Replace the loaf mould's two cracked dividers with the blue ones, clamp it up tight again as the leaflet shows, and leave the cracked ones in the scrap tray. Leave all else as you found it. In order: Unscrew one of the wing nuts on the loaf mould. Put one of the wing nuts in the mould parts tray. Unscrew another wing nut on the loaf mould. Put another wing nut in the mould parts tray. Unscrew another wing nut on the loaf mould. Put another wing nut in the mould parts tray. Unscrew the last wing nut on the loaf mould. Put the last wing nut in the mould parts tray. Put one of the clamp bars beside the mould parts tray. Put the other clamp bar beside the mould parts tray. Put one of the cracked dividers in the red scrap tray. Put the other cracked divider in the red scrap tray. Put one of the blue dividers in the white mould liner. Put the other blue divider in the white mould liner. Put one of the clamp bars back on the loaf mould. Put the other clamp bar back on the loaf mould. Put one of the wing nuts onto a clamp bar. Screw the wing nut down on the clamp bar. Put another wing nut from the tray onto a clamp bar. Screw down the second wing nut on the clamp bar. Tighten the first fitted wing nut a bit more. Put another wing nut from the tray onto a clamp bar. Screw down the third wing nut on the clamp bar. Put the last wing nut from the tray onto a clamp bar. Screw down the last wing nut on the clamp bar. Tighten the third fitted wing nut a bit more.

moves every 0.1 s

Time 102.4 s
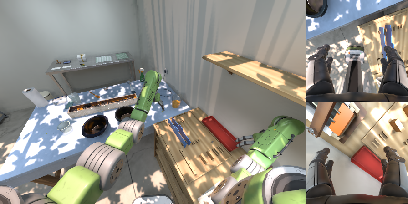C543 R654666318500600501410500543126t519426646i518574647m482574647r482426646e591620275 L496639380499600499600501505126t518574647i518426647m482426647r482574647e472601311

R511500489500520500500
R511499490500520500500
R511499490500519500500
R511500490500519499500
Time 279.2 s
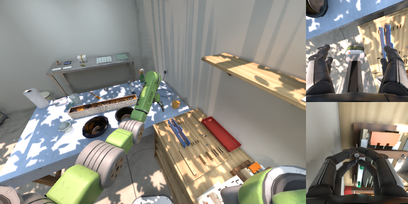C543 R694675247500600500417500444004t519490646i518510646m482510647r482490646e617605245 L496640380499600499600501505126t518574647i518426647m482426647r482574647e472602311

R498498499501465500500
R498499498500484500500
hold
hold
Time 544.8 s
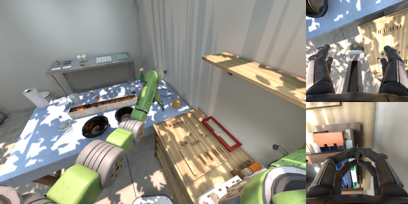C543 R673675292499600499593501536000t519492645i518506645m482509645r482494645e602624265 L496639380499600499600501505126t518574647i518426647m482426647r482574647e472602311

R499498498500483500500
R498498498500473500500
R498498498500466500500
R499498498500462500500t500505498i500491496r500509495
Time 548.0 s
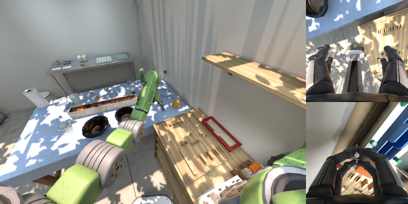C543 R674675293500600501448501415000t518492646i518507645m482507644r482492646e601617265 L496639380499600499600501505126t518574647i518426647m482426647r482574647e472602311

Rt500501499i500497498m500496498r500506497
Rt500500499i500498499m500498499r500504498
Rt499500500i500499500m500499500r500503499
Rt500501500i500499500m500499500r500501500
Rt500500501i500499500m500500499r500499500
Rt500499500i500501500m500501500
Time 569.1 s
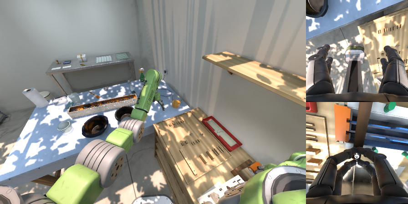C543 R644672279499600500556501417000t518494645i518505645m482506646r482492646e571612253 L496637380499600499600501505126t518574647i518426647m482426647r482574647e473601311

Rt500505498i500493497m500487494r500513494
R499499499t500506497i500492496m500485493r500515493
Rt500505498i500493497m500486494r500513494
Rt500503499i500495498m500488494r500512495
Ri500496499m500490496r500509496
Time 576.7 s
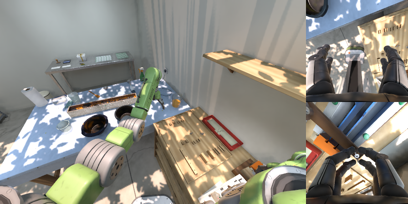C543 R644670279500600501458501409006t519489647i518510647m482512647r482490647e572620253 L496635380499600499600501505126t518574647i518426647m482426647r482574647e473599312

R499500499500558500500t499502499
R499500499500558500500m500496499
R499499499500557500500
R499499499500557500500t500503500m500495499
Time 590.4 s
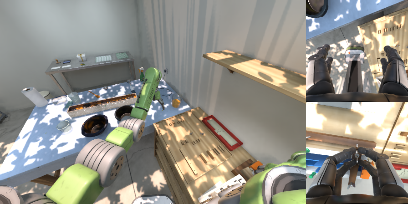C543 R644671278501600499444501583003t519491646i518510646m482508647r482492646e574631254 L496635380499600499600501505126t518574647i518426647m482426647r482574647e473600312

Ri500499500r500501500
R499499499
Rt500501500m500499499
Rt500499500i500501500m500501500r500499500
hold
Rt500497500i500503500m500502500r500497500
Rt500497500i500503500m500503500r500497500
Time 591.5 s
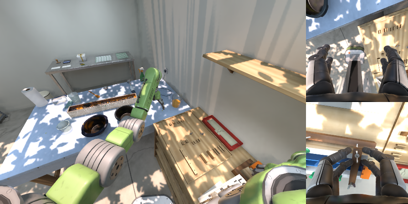C543 R644671278501600499444501583027t519479647i518522646m482521647r482480646e574631254 L496635380499600499600501505126t518574647i518426647m482426647r482574647e473600312

Rt500496500m500505500
Rt500498500
R499499499500498500500
R499499499500484500500
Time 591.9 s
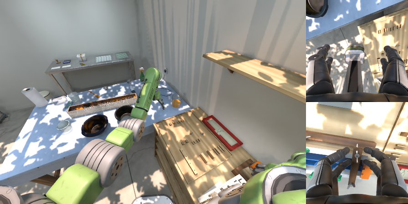C543 R644671278501600499441501581032t519476647i518524647m482524647r482476647e574631254 L496635380499600499600501505126t518574647i518426647m482426647r482574647e473600312

R499499499500467500500
R499499498500453500500
R498499499501446500500
R499499499501443500500
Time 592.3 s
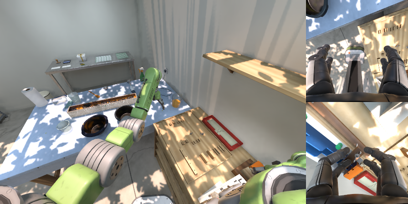C543 R644671279501600500403501525032t519476647i518524647m482524647r482476647e573628253 L496635380499600499600501505126t518574647i518426647m482426647r482574647e473600312

R499499499500443500500
R499498499500443499500
R499499499500442500500
R499499499500442500500
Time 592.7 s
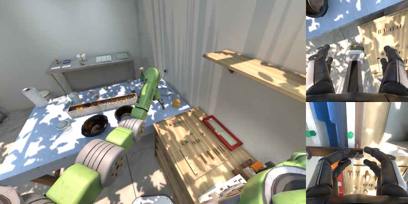C543 R644671279500600501417500445032t519476647i518524647m482524647r482476647e573625253 L496635380499600499600501505126t518574647i518426647m482426647r482574647e473600312

R499499498500443500500
R499499499501443499500e497488499
R499499498500442499500
R499499499500442500500
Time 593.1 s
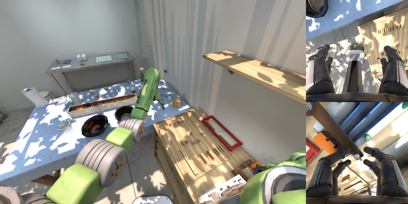C543 R643672279500600501485501401033t519476647i518524647m482524647r482476647e571621253 L496636380499600499600501505126t518574647i518426647m482426647r482574647e473600312

R499499499500443500500
R499498499501448500500
R499499499500455500500
R499499499500471500500
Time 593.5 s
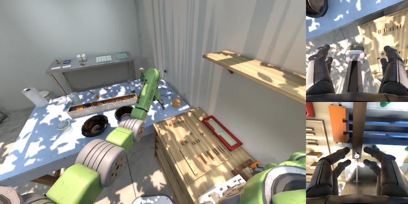C543 R643672279499600500553501415033t519476647i518524647m482524647r482476647e571617253 L496636380499600499600501505126t518574647i518426647m482426647r482574647e473600312

hold
hold
hold
Rt500506500i500495500m500495500r500506500
hold
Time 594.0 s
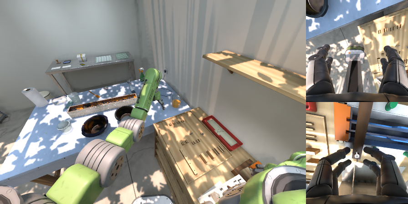C543 R643672279499600500556501417028t519479647i518522647m482523647r482478647e571617253 L496636380499600499600501505126t518574647i518426647m482426647r482574647e473600312

Rt500506500i500495500m500495500
Rt500506500i500495500m500495500r500506500
Rt500506500i500495500m500495500r500506500
Rt500506500i500495500m500495500r500506500
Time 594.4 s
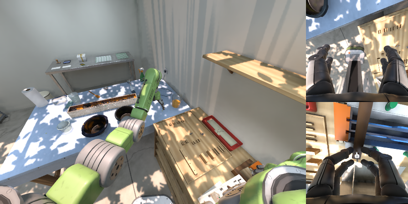C543 R643672279499600500556501417014t519486647i518516647m482517647r482485647e571617253 L496636380499600499600501505126t518574647i518426647m482426647r482574647e473600312

Rt500505500i500495500m500495500r500506500
Ri500495500m500495500
Rt500502499i500498499m500498499r500502499
Rt500505498i500493497m500493497r500507497
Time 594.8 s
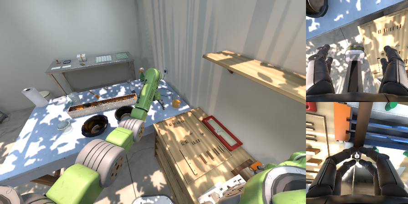C543 R643672279499600500556501417005t519490646i518512646m482512646r482490646e571617253 L496636380499600499600501505126t518574647i518426647m482426647r482574647e473600312

R499499498500508500500t499500500i500498500m500498500r500501500
R499499498500524500500t500499501
R499499499500540500500t500501499i500501500m500499500r500501500
R499499499500551500500t500507497i500495497m500494497r500507497
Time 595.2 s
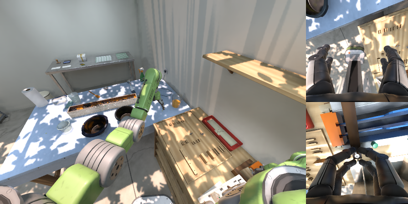C543 R643672279499600501519501402004t519490647i518510646m482511647r482492646e571618253 L496636380499600499600501505126t518574647i518426647m482426647r482574647e473600312

R499499499500556500500t500508497i500493497m500491496r500509496
R499499499500558499500t500508497i500493497m500491496r500508496
R499499498500558499500t500507497i500494498m500490496
R499498498500558500500t500505497i500496498m500492496r500505497
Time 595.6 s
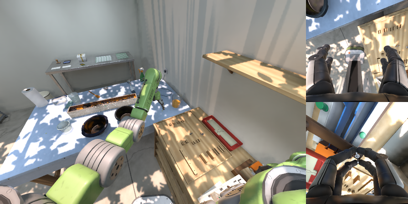C543 R644672279500600501440501420000t519492646i518506644m482510646r482495645e571622253 L496636380499600499600501505126t518574647i518426647m482426647r482574647e473600312

R499498498500558500500t500504498i500498499m500493497r500503499
R499498499500558500500m500495497r500502499
R499498499500557500500t500505498i500497499m500493497r500504498
R499498499500557500500t500507497i500494498m500490496r500507497
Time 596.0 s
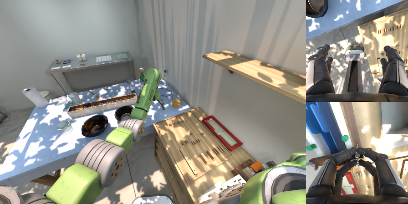C543 R644672279501600501400501490000t519492646i518507644m482510645r482494645e572626253 L496636380499600499600501505126t518574647i518426647m482426647r482574647e473600312

R499498499500558500500i500493497m500489495
R499498499500558500500
R499498499500555500500i500495498m500490496r500505498
R499498499500550500500t499505497i500496498m500491496r500504498
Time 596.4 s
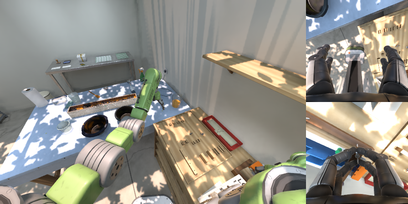C543 R644672278501600500424501565000t519492646i518506644m482510645r482495645e573630253 L496636380499600499600501505126t518574647i518426647m482426647r482574647e473600312

R499498499500538500500t499505498m500492497
R499498499500520500500i500497499m500493497r500503499
Rt500506497i500495498m500491496r500505498
hold
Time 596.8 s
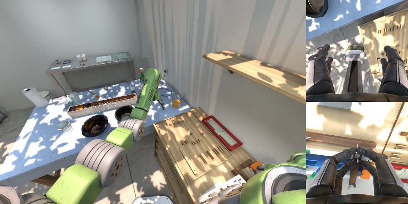C543 R643672278501600499444501583000t519492646i518507644m482510645r482494645e574632254 L496636380499600499600501505126t518574647i518426647m482426647r482574647e473600312

Rt500505497i500496498m500492496r500504498
Rt499505498m500492497
Rt499504498m500494497
Rt500502499i500499499m500498499r500501499
Rt501500500i500501500m500501500r500499500
Rt500499500i500501500m500501500r500499500
Rt500498500i500502500m500502500r500498500
Rt500497500i500502500m500502500r500497500
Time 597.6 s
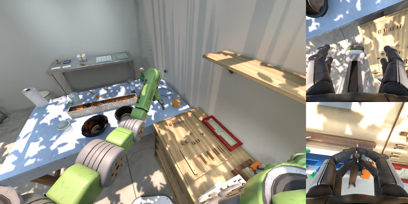C543 R644672278501600499444501583003t519490646i518509645m482512646r482493645e574632254 L496636380499600499600501505126t518574647i518426647m482426647r482574647e473600312

Rt500494500i500505500m500505500r500493500
Rt500489500i500512501m500511500r500487501
Rt499488501i500513502m500512501r500486502
Ri500511502m500508501
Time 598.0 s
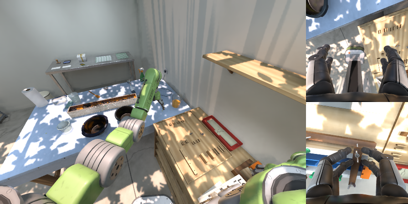C543 R644672278501600499444501583025t519478647i518520646m482522646r482480646e574632254 L496636380499600499600501505126t518574647i518426647m482426647r482574647e473600312

Rm500504501r500494501
Rr500497500
R499499499500498500500
R499499499500484500500i500501500
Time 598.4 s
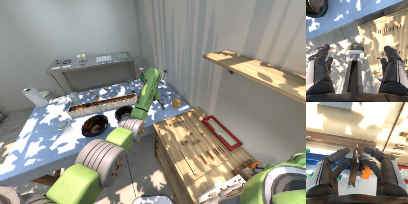C543 R644672278501600499441501581032t518476647i518524647m482524647r482476647e574632254 L496636380499600499600501505126t518574647i518426647m482426647r482574647e473600312

R499499499501467500500
R499499499501453500500
R499499499500446500500
R499499499500443500500
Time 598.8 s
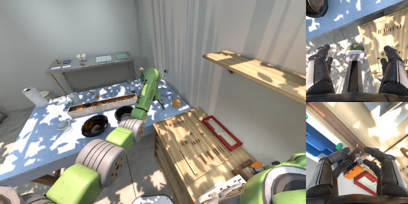C543 R644672279501600500403501525032t518476647i518524647m482524647r482476647e573629254 L496636380499600499600501505126t518574647i518426647m482426647r482574647e473600312

R498499499500443500500
R499499498500443499500
R499499499501442499500
R499499499500442500500
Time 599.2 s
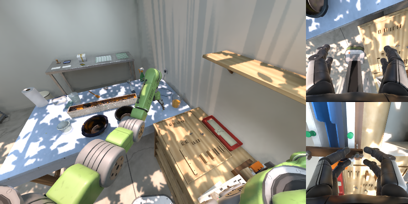C543 R644672279500600501417501445032t518476647i518524647m482524647r482476647e572625253 L496636380499600499600501505126t518574647i518426647m482426647r482574647e473600312

R499499499500443500500e498487500
R499498499500443500500
R499498498501442500500
R498500498500442500500
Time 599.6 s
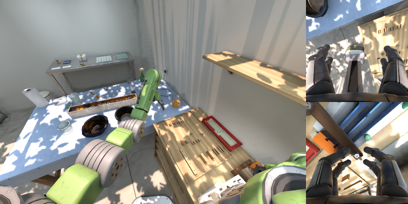C543 R643673279499600501485501401032t518476647i518524647m482524647r482476647e572621253 L496637380499600499600501505126t518574647i518426647m482426647r482574647e473600311

R499499499500443500500
R499499499500448500500
R499499499501454500500
R499499499501471500500
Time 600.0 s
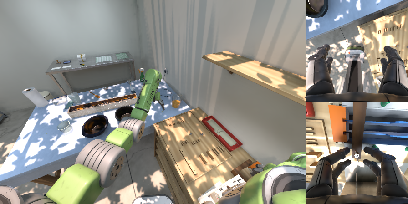C543 R643673279499600500553501415032t518476647i518524647m482524647r482476647e571618253 L496637380499600499600501505126t518574647i518426647m482426647r482574647e473600311

hold
hold
hold
Rt500506500i500495500m500495500r500505500
hold
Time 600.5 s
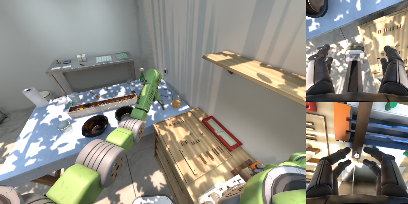C543 R643673279499600501556501417028t518479647i518522647m482522647r482478647e571617253 L496637380499600499600501505126t518574647i518426647m482426647r482574647e473600311

Rt500506500i500495500m500495500r500505500
Rt500506500i500495500m500495500r500505500
Rt500506500i500495500m500495500r500505500
Rt500506500i500495500m500495500r500505500
